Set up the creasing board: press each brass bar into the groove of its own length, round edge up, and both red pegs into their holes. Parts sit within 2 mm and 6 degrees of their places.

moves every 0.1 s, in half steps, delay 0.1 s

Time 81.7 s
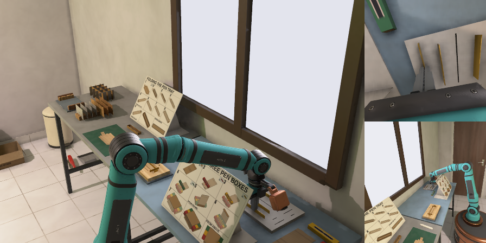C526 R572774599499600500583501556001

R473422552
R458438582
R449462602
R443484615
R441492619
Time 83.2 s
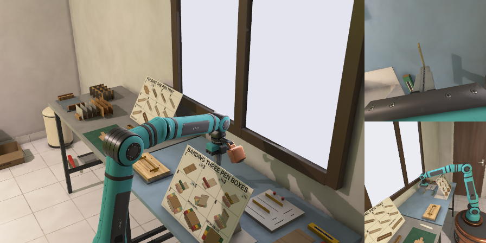C526 R535759664500600499583501556001

R387498564
R384498557
R378498546
R372498538
R368498526
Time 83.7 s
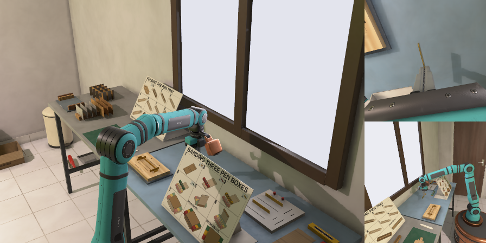C526 R510759680500600499583500556001

R367496519
R369498515
R369498515
R368498514
R369500512
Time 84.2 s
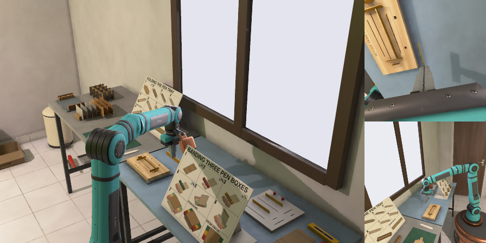C526 R480759686500600500583500556001

R375502510
R387508509
R407518508
R428526506
R456528502
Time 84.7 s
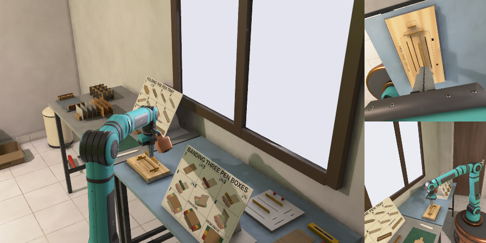C526 R453761690500600500583500556001

R477524500
R492514499
hold
hold
hold
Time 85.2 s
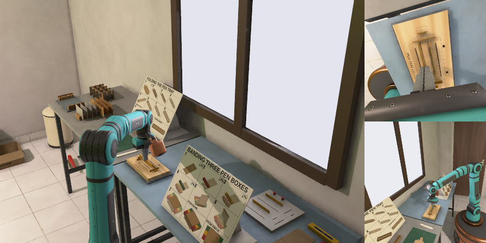C526 R447766691500600500583501556001

hold
hold
hold
R499498496
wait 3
R499504498
R499512498
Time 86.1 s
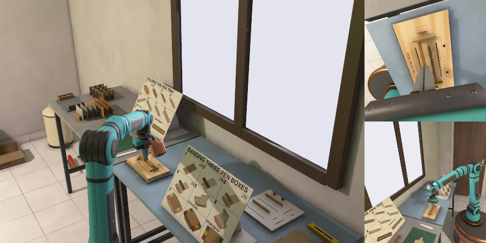C526 R447766690499600500583501556001

R499516498
R500514497
R500512497
R500510497
R499508498
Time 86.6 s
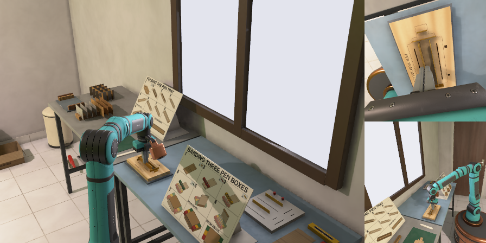C526 R447770690499600500583501556001

R499506498
hold
hold
hold
R499506498
R499512498
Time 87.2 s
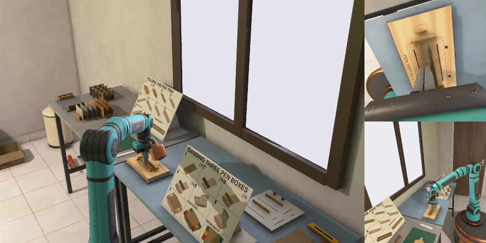C526 R447771690499600500583501556001

R500518497
R500518497
R500518497
R500514497
hold
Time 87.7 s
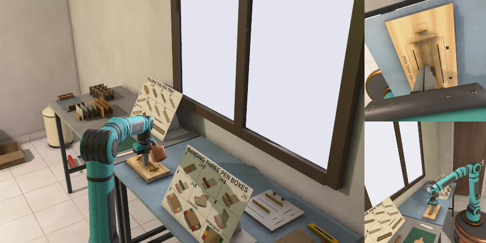C526 R447773690499600500583501556001

hold
R499504498
R498496497499500498514
R498494497500500497506
hold
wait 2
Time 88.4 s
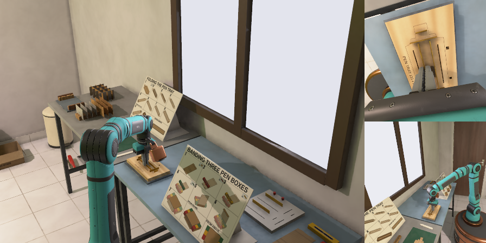C526 R447773690500600500583500556004

hold
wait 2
R502474499
R509450498
R537432496
R572432494
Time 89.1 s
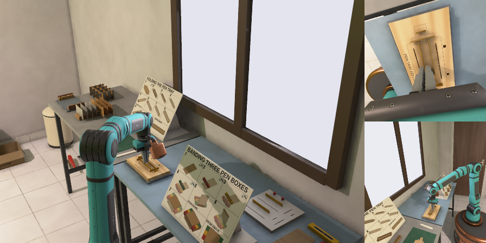C526 R448767690500600500583500556004

R603450492
R621472488500500500510
R630490486
R630496483
R629498476
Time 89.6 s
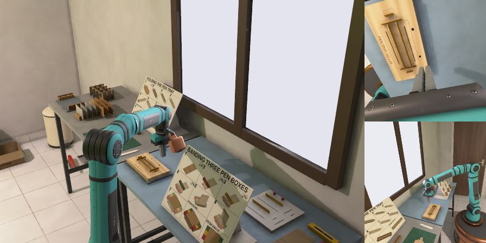C526 R473759688499600500583501556004

R627496467
R626498459
R623498453
R620498445
R619498441
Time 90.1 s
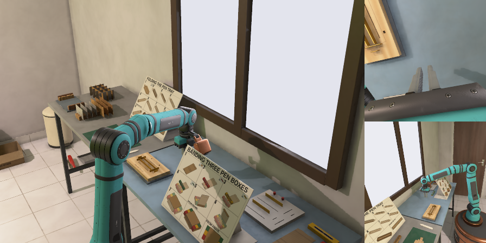C526 R502759679499600500583501556014

R618498436
R616498433
R613498430
R613498427
R612498426
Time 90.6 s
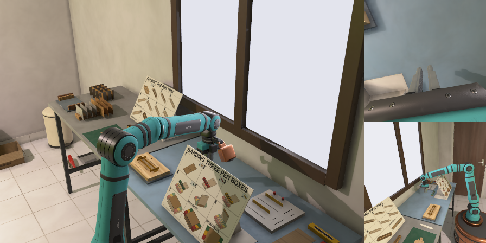C526 R529759664499600500583500556014

R611498424
R610498423
R610498423
R610498423
R607498422
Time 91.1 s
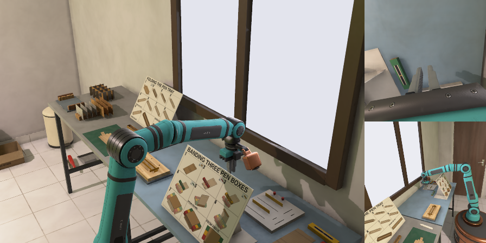C526 R554759647500600500583500556014

R607498422
R606498421
R607498420
R606500421
R599508426
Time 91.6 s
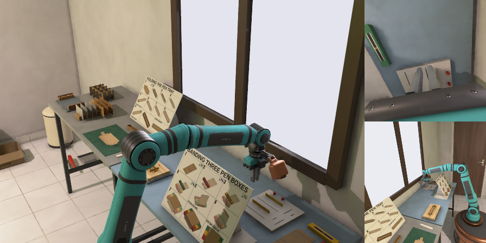C526 R579759628500600500583500556014

R590518433
R568532448
R548542464
R523540481
R509532493
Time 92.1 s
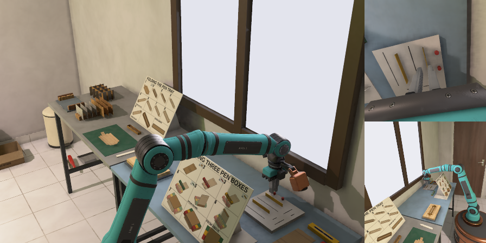C526 R596766616500600500583500556014

R500516497
R499504498500500500500
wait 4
R498498501
hold
hold
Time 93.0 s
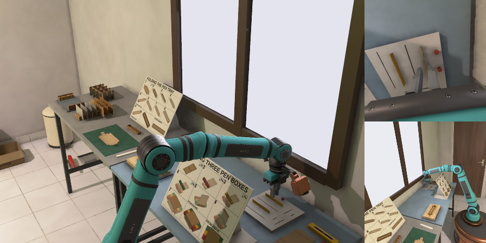C526 R596769615500600500583500556014

hold
R498510501
R498522501
R498528501
R499524498
R499514498
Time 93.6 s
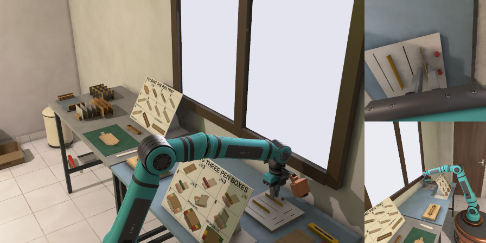C526 R597773616500600500583500556014

R499506498
hold
R497498500500500500486
hold
R500498500
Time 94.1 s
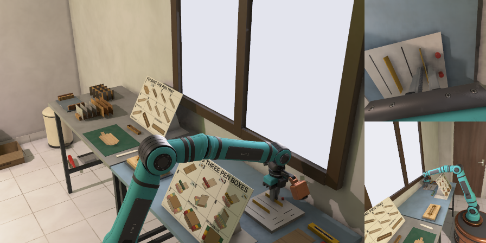C526 R597775616500600500583500556007

hold
hold
hold
R499476498
R497450502
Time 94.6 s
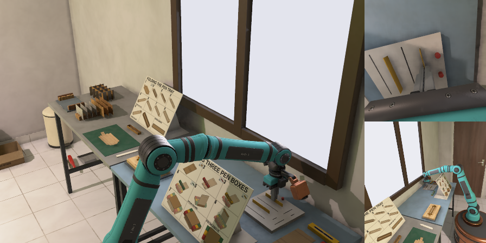C526 R597775616499600500583501556001

R481424521
R460418542
R437436568
R424460584
R415484596
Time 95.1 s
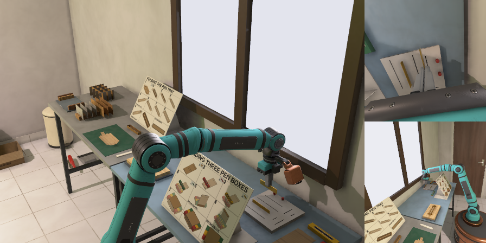C526 R589760625500600500583500556001

R412492598
R411496597
R411498597
R410496595
R407496592
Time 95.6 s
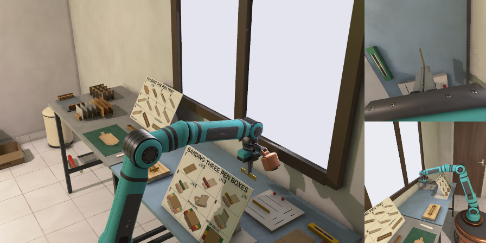C526 R570759648500600499583500556001

R403496587
R400498583
R396498578
R391500574
R386500568
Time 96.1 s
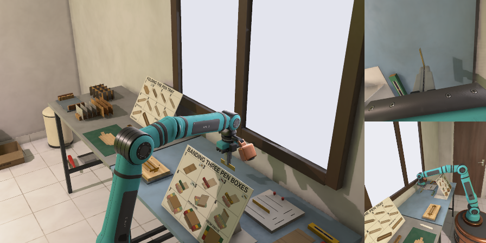C526 R547759668500600499583500556001

R383498562
R381494556
R379494550
R376498543
R372498535
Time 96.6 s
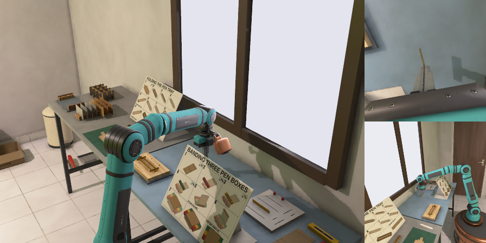C526 R520759683500600499583500556001

R369498528
R371498524
R370498519
R371498518
R370496517
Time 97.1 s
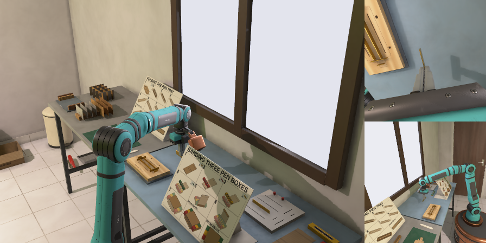C526 R491760690500600500583500556001

R371496518
R377500516
R387508516
R408516512
R429524508
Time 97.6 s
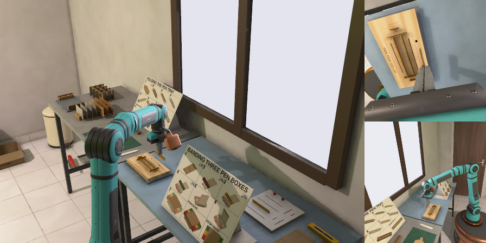C526 R463760695500600500583500556001

R457526501
R476522499
R492512499
hold
hold
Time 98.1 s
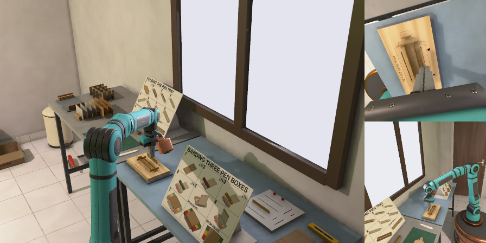C526 R455766696500600500583500556001

hold
hold
hold
R499498496
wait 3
R499504498
R498512497
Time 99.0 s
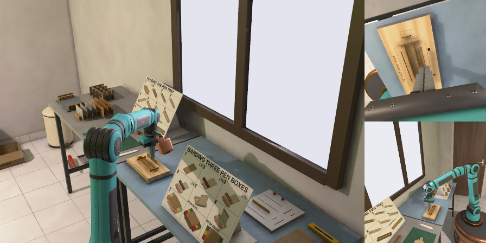C526 R455766696500600500583500556001

R498516497
R498514497
R499510498
R499508498
R499508498
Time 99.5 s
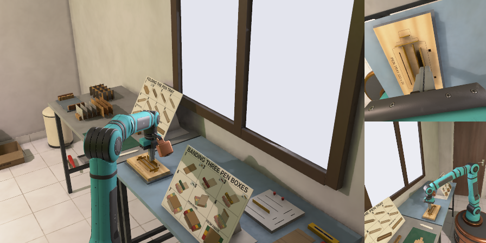C526 R455769696500600500583500556001

R500506497
hold
hold
R499500498
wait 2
R499506498
R499514498
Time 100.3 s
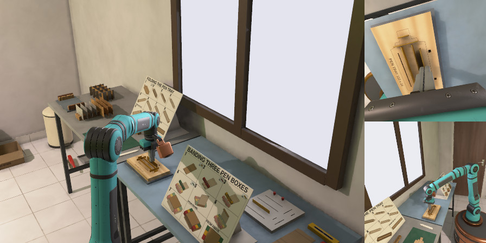C526 R455771696500600500583500556001

R498518497
R499518496
R499518496
R499514498
R499514498
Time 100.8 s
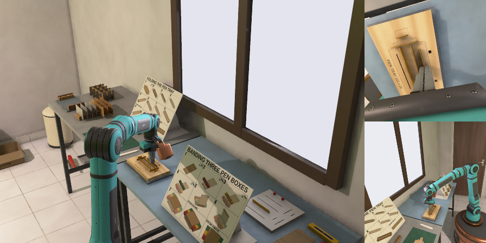C526 R455773696500600500583500556001

hold
hold
R498504497
R498496497500500500514
R498494497500500500507
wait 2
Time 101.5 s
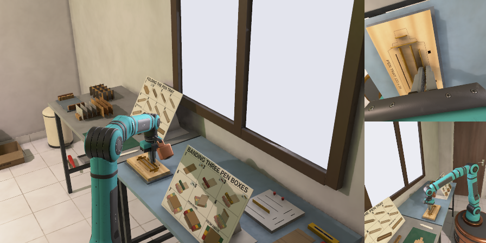C526 R455773696500600500583500556005

R500496497
hold
hold
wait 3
R499474498
R506452495
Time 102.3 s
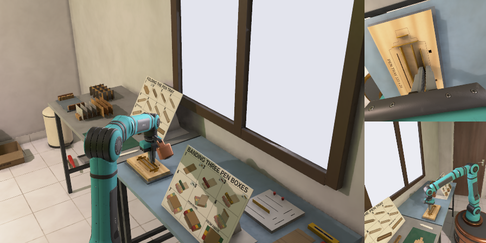C526 R455773696500600500583500556005

R533432484
R566430470
R597448461
R615472455500500500508
R621490452
